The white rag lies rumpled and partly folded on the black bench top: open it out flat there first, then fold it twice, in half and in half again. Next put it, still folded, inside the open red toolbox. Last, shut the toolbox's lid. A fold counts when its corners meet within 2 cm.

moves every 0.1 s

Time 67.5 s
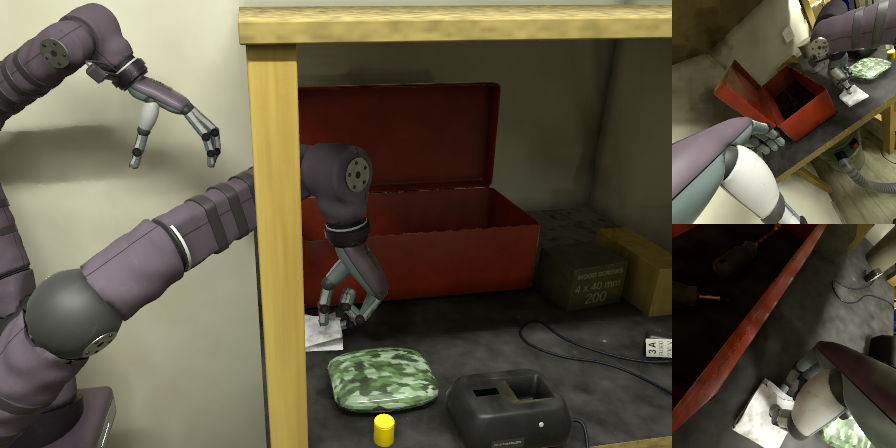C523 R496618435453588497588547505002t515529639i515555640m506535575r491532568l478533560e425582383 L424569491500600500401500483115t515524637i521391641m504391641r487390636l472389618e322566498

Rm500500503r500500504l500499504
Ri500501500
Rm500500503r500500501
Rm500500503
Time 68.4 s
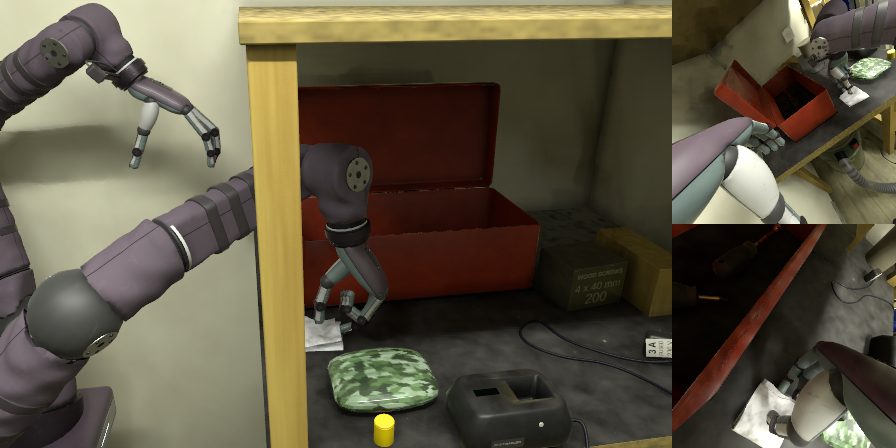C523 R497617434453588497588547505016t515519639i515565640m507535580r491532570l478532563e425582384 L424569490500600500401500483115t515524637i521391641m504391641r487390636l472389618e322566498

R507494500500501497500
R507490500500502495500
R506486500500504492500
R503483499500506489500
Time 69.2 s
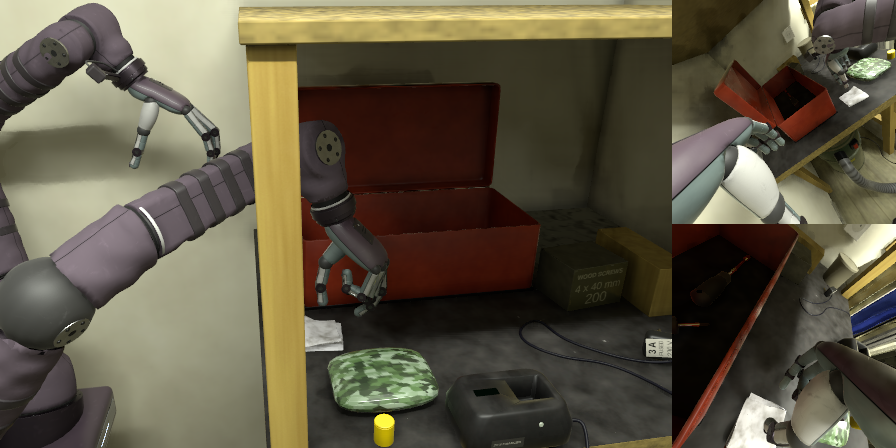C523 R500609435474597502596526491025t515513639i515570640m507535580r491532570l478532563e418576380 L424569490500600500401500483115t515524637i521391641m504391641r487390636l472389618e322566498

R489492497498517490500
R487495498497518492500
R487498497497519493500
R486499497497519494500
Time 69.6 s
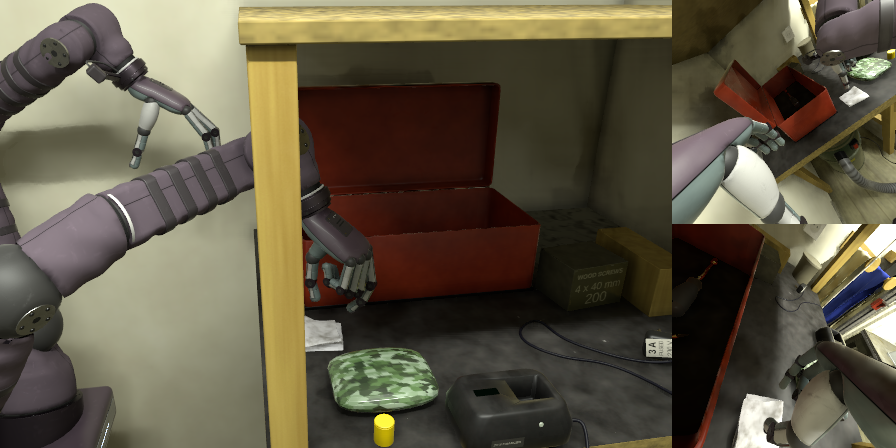C523 R497607434486599503594514469025t515513639i515570640m507535580r491532570l478532563e411572378 L424569491500600500401500483115t515524637i521391641m504391641r487390636l472389618e322565498

R486500497497519494500
R486499497497520494500
R486500497497519494500
R487500498497518494500
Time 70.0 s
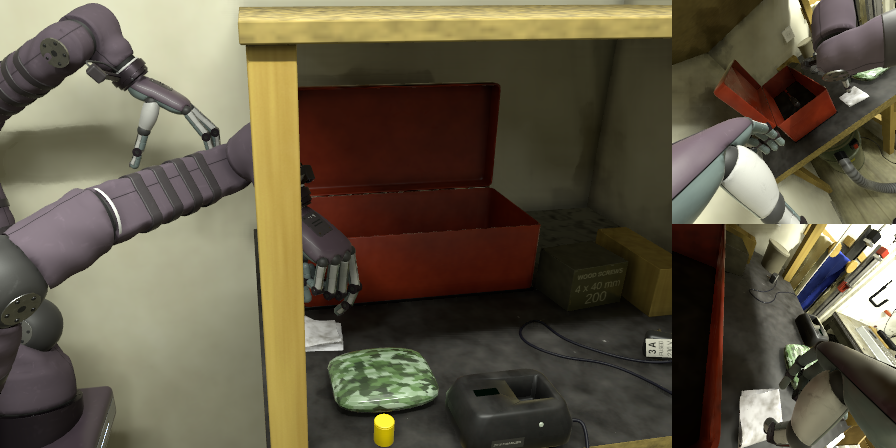C523 R492608433495600502584506446025t515513639i515570640m507535580r491532570l478532563e407570379 L424569491500600500401500483115t515524637i521391641m504391641r487390636l472389618e322565498

R488500498498515495500
R491499498498511497500
R494499498499508498500
hold
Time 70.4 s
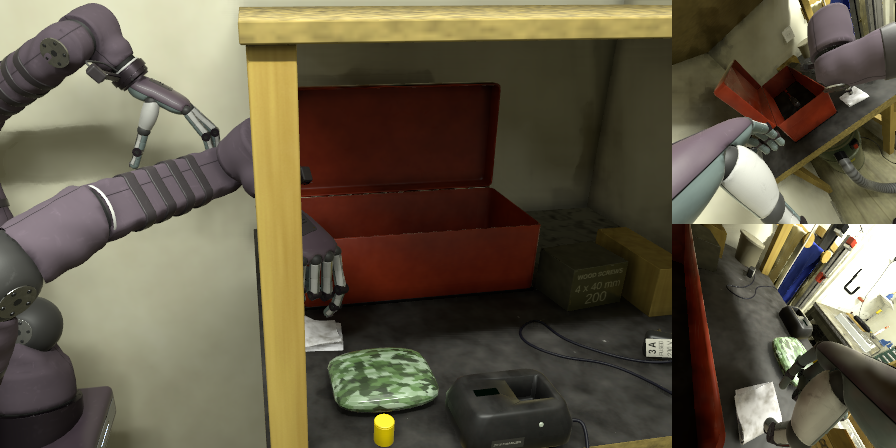C523 R489608432500600500575500434025t515513639i515570640m507535580r491532570l478532563e406569380 L424569491500600500401500483115t515524637i521391641m504391641r487390636l472389618e322566498

hold
hold
R500503499500499500500t500505500i500495500
R501507499499497500500
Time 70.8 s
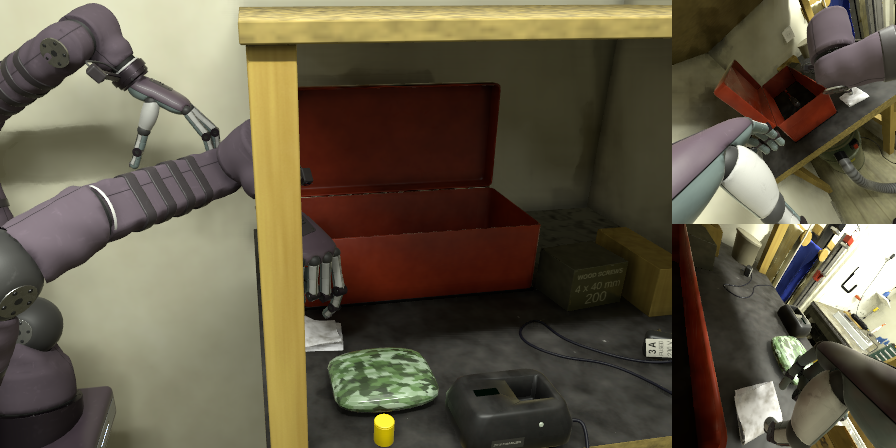C523 R489608432500600500574500433022t515515639i515568640m507535580r491532570l478532563e406569380 L424569491500600500401500483115t515524637i521391641m504391641r487390636l472389618e322566498

R502513498499495500500t500505500
R503517497499494500500i500498499m500500499r500500499l500500499
R503520497500494500500t501506500i501494499m500500496r500500496l500500497
R503521498500495499500t500500501i500498500m500501500r501500500l500500499
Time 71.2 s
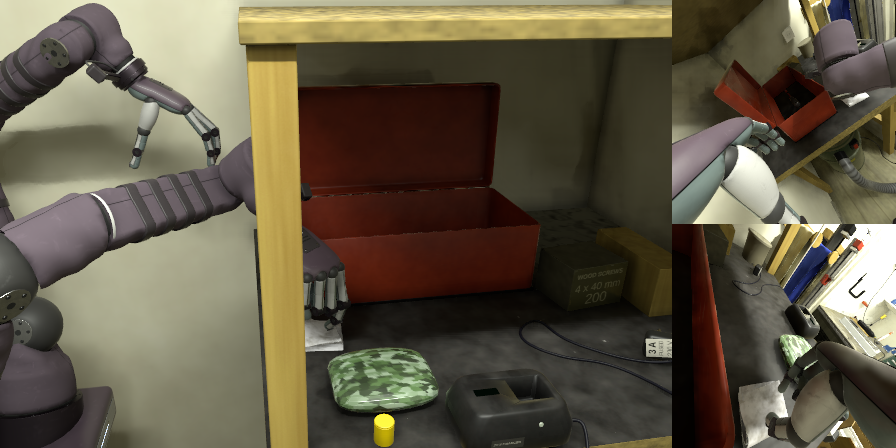C523 R491615432500600499579499438013t515521639i515562640m507535577r491532568l478532561e406569378 L424569491500600500401500483115t515524637i521391641m504391641r487390636l472389618e322566498

R501517498t500504499i500495499m500500499r500500499l500500499
R500513498t500498500i500503501m500500503r500500502l500500502
R499508499i500503501
R499505500
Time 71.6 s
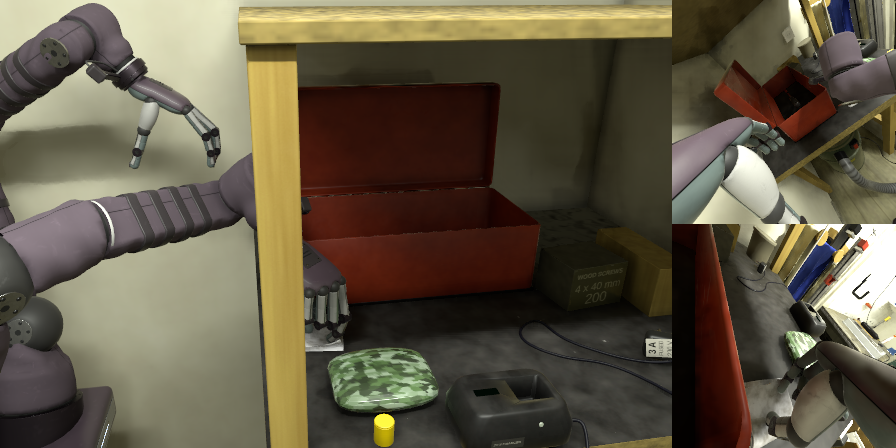C523 R491620431501600499580499440014t515520639i515564640m507535580r491532570l478532563e405569377 L424569491500600500401500483115t515524637i521391641m504391641r487390636l472389618e322566498

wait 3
Rt499498500i499502500
Rt499498501
R499501499500496500500i500503501
R498501499500491501500t500498501i500503501
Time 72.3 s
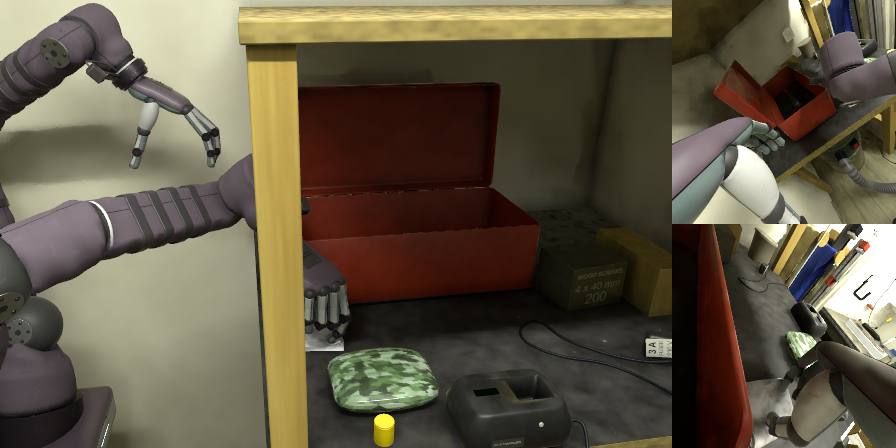C523 R491620431501600499581499442015t515520640i515564640m507535580r491532570l478532563e405569377 L424569491500600500401500483115t515524637i521391641m504391641r487390636l472389618e322566498

R497501499500485501500t500497501
R496501499500481500500
R496501499500479500500
R496501499500478500500
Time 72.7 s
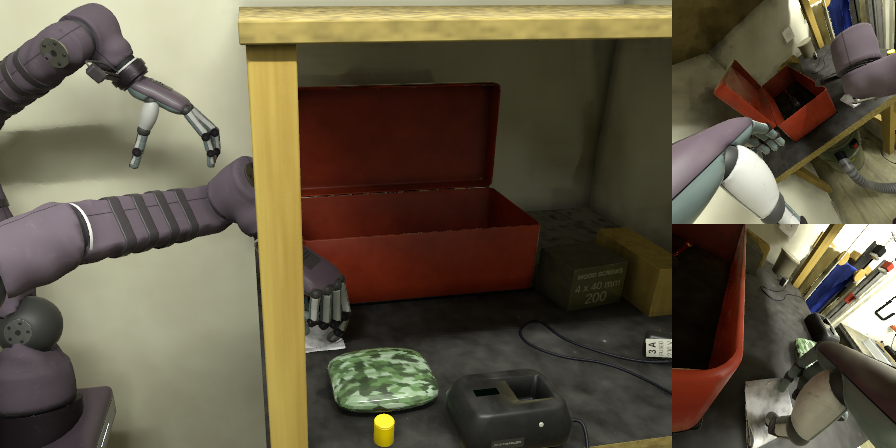C523 R490620431501600499592499462015t515520640i515565641m507535580r491532570l478532563e401567372 L424569490500600500401500483115t515524637i521391641m504391641r487390636l472389618e322566498

R496501500501477500500t499496500
R496501499501477500500
R496501499501477500500
R495501500500477500500t499497500
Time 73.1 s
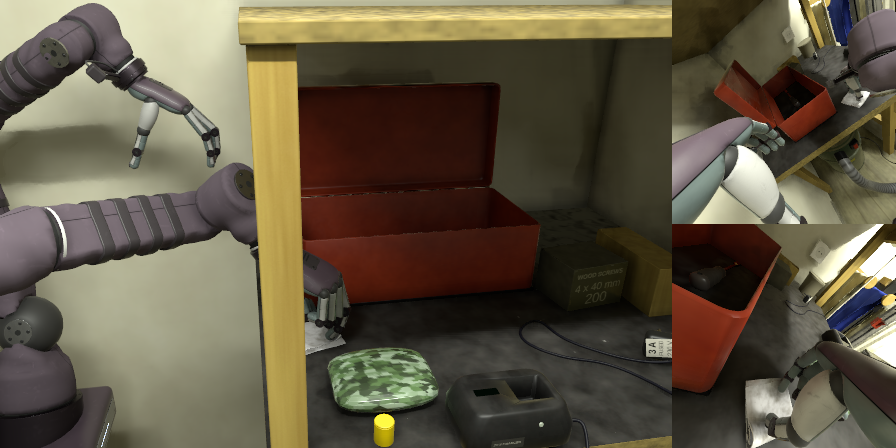C523 R489620431501600500599499489017t515518640i515565641m507535580r491532570l478532563e396566367 L424569490500600500401500483115t515524637i521391641m504391641r487390636l472389618e322566498

R495501500500477500500
R494502501500477500500
R494501500500477500500
R493501501500477501500
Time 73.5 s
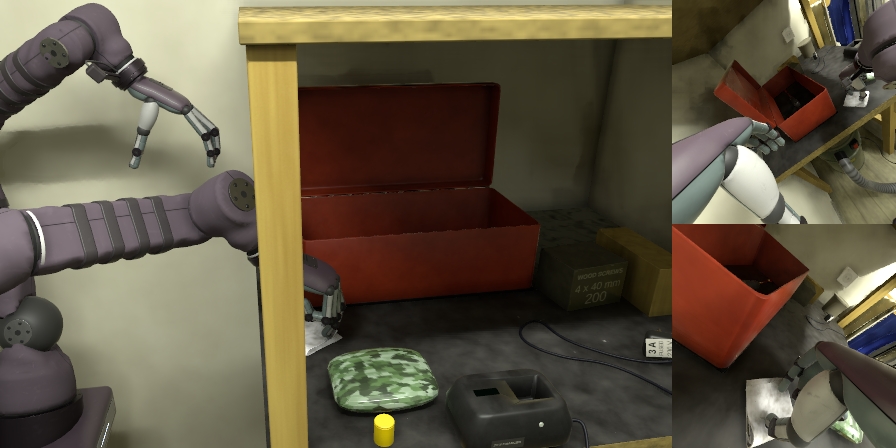C523 R488620432501600500598499518017t515518640i515565641m507535580r491532570l478532563e392565363 L424569490500600500401500483115t515524637i521391641m504391641r487390636l472389618e322566498

R493501501500477501500
R494501501501477500500i500501500
R494501500501477500500t500498500
R493501500501477500500t500499500
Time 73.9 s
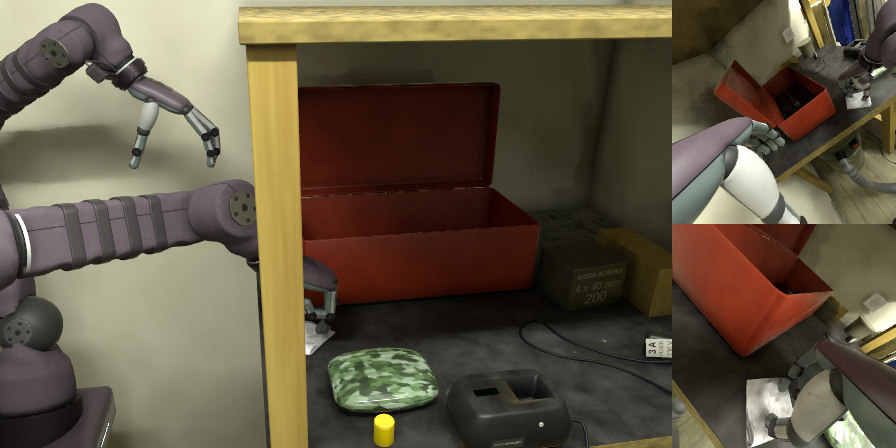C523 R486620432501600500589499545017t515518640i515565640m507535580r491532570l478532563e390565361 L424569490500600500401500483115t515524637i521391641m504391641r487390636l472389618e322566498

R492501501500477500500
R491501501500477500500
R490501501500477501500
R489501501500477501500i500500501
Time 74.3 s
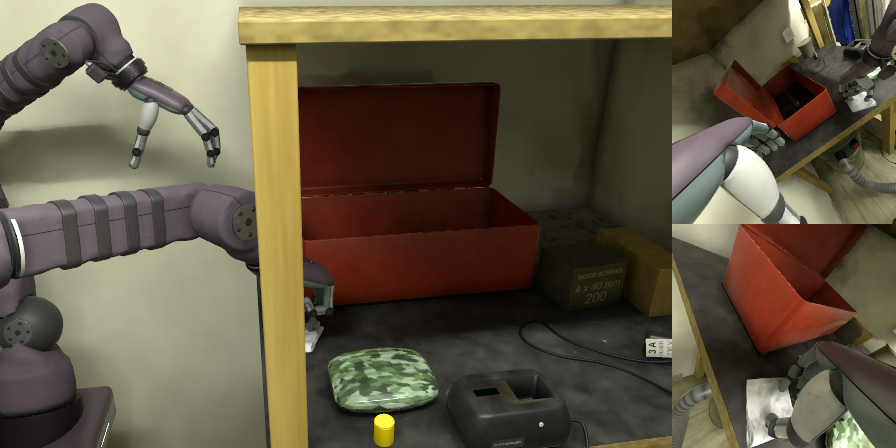C523 R483620432501600500573499568017t515519639i515565640m507535580r491532570l478532563e389565360 L424569490500600500401500483115t515524637i521391641m504391641r487390636l472389618e322566498

R489501501500477501500
R488501501500478500500
R485502500500479501500
R482501499500482501500t500499500
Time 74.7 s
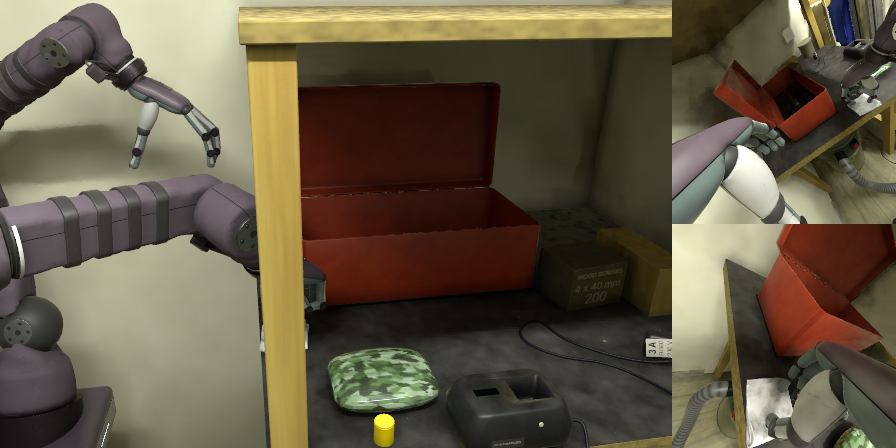C523 R478620433501600501552499585017t515519639i515565641m507535580r491532570l478532563e390565359 L424569490500600500401500483115t515524637i521391641m504391641r487390636l472389618e322566498

R481501499500486501500
R484501499500490501500
R489501499
hold
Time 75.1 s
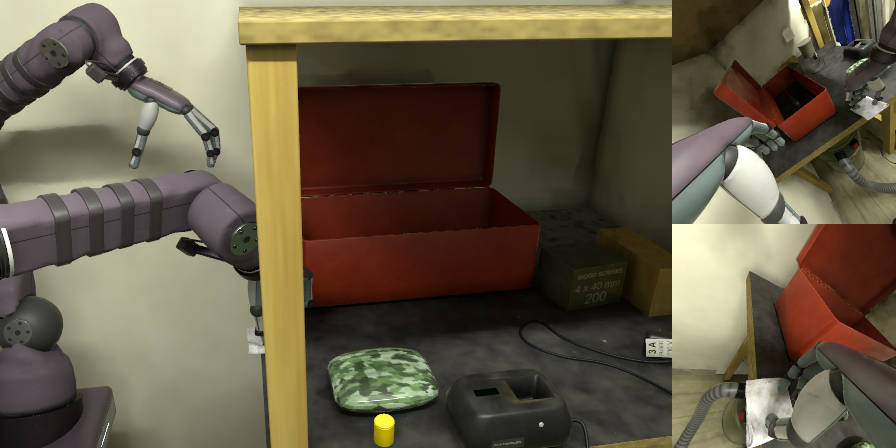C523 R474620432500600501543499590017t515518639i515565641m507535580r491532570l478532563e388565358 L424569490500600500401500483115t515524637i521391641m504391641r487390636l472389618e322566498

hold
hold
R499497500500500500500t500500501
R499494500i501501500
R498489499501501499500
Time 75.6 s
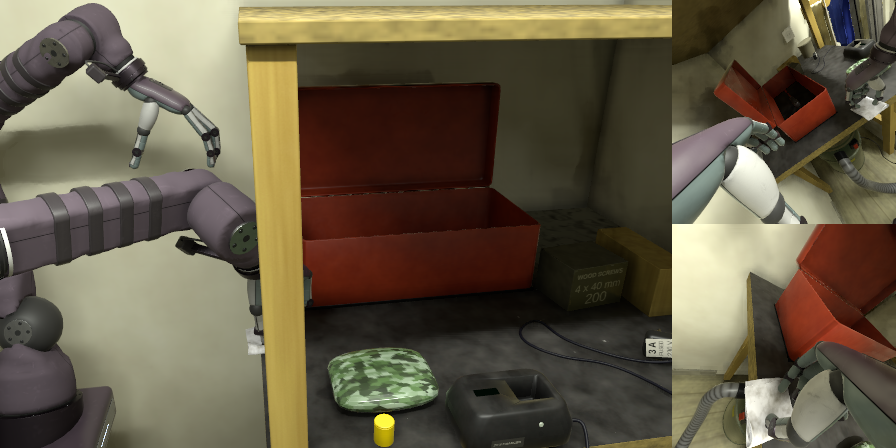C523 R474619432500600501543499590017t515518640i515565641m507535580r491532570l478532563e388565358 L424569490500600500401500483115t515524637i521391641m504391641r487390636l472389618e322566498

R497486499501503499500t500501499i500500499
R496484499502507497500t500501499
R496486499503510496500
R495491498504514494500
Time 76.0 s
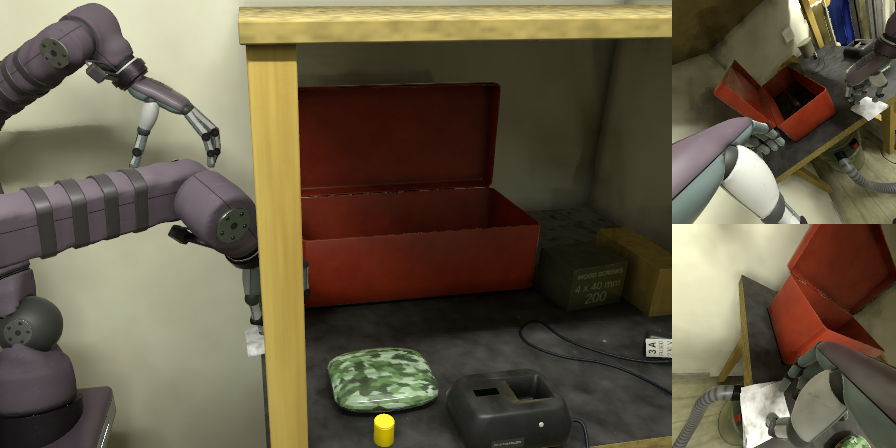C523 R473614432503600503549496587016t515519639i515565640m507535580r491532570l478532563e383564358 L424569490500600500401500483115t515524637i521391641m504391641r487390636l472389618e322566498

R495495498505516493500
R494498498506518493500
R494498499506519492500
R494499499506519492500
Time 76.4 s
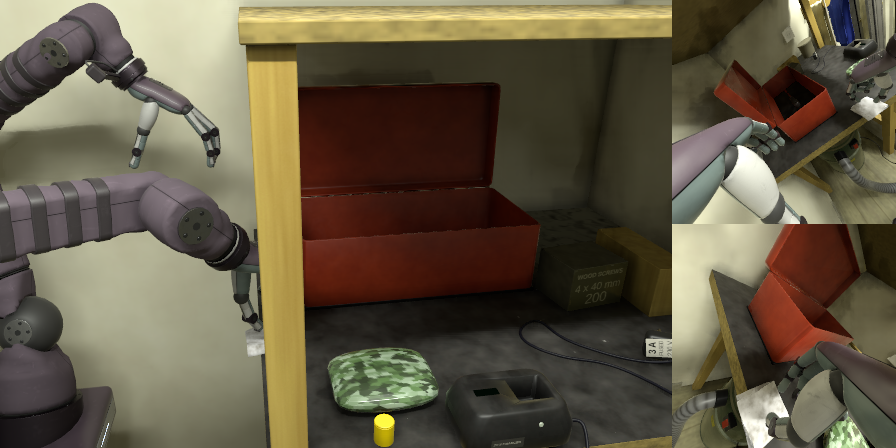C523 R472613432513599508566485574016t515519639i515565640m507535580r491532570l478532563e372563357 L424569490500600500401500483115t515524637i521391641m504391641r487390636l472389618e322565498

R494499499505519492500
R494499498505519492500
R494499499506519492500
R493499500506519492500
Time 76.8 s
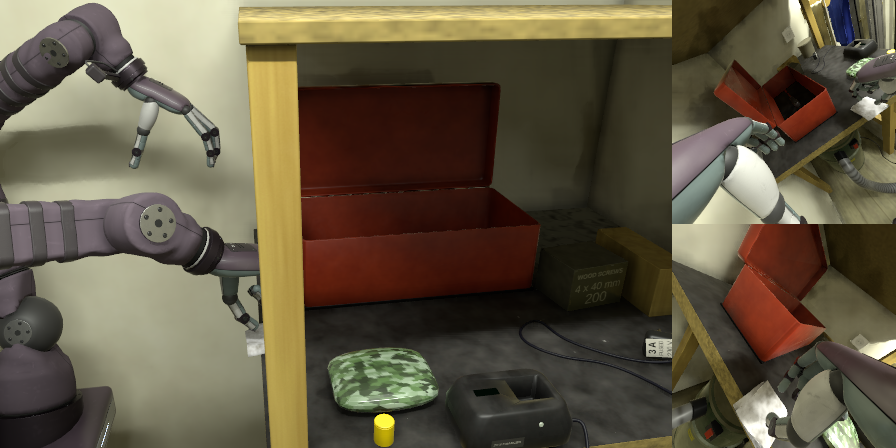C523 R471612431525596510580474554016t515519639i515565640m507535580r491532570l478532563e361562358 L424569490500600500401500483115t515524637i521391641m504391641r487390636l472389618e322565498

R493499500506519492500
R493499500506519492500
R494499500506519492500
R495500500505517493500
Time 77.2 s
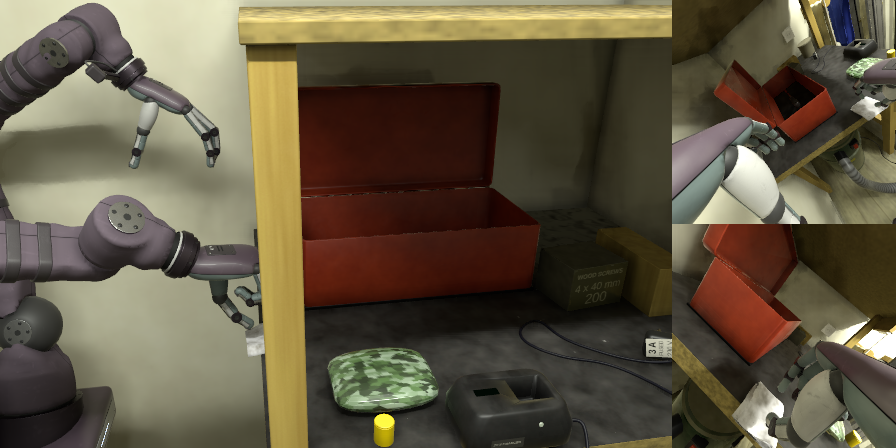C523 R469612431537593510587462532016t515519639i515565640m507535580r491532570l478532563e347562369 L424569490500600500401500483115t515524637i521391641m504391641r487390636l472389618e322565498

R496501500505515494500
R497501500504511495500
R498500499503508497500
hold
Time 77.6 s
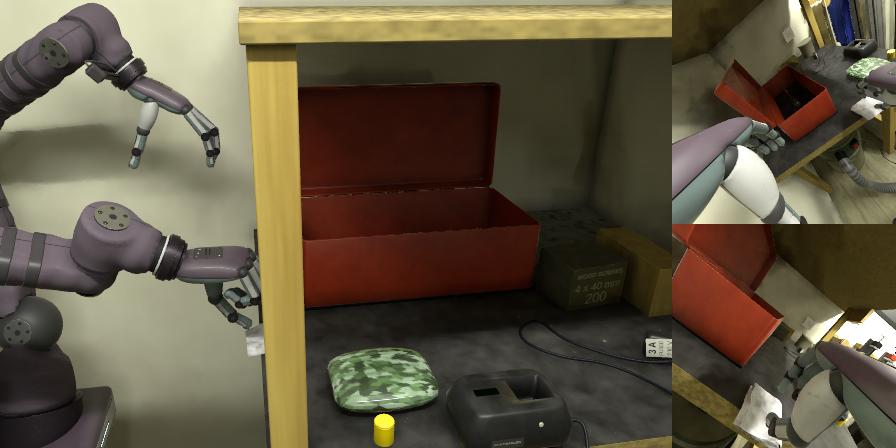C523 R468612431543590508588456517016t515519639i515565640m507535580r491532570l478532563e336564385 L423569491500600500401500483115t515524637i521391641m504391641r487390636l472389618e322566498

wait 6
R500500499
hold
hold
hold
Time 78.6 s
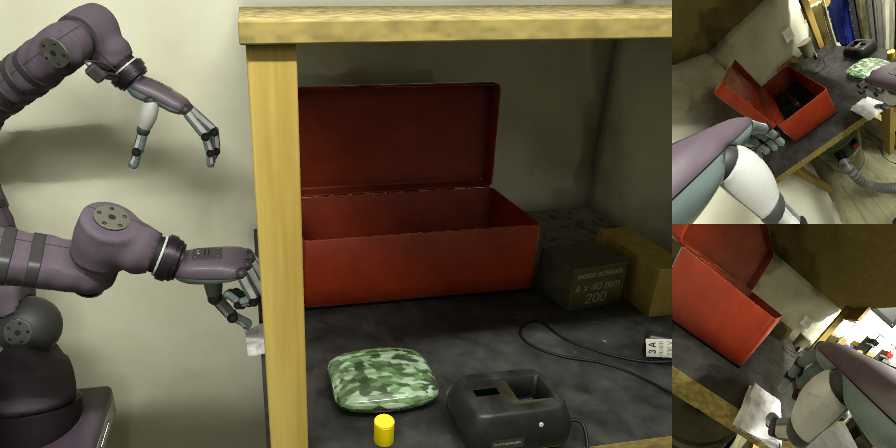C523 R468612431544589508588455515016t515519639i515565640m507535580r491532570l478532563e335564386 L424569491500600500401500483115t515524637i521391641m504391641r487390636l472389618e322566498

Re501500497
Re504498489
Re508497481
Re511496476
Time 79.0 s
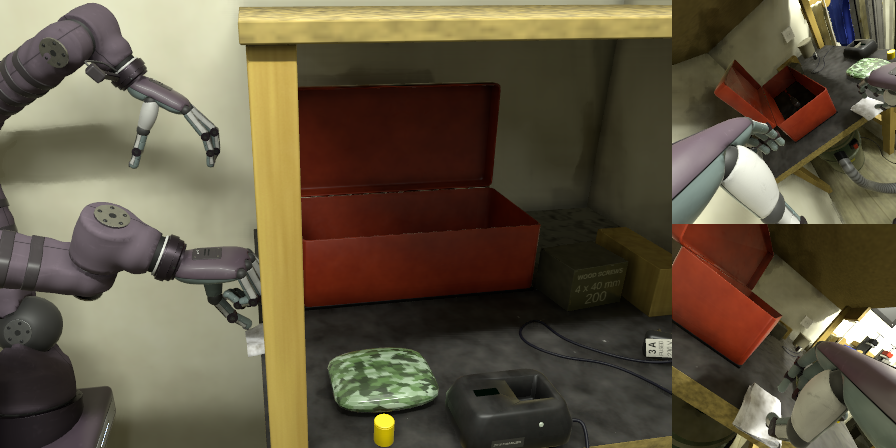C523 R468612431544589508588455515016t515519639i515565640m507535580r491532570l478532563e337563382 L424569491500600500401500483115t515524637i521391641m504391641r487390636l472389618e322566498

R500500500500500499500e513497473
Re515497472
Re517498471
R499500500t500488500i500511500e514499476
